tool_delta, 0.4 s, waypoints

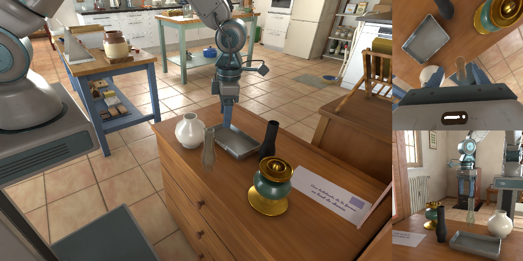R 83 322 539, 0 100 0, -2 0 -100, 70. Camera 533, -1 57 82, 100 1 0

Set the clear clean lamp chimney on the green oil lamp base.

R457508519500500500500
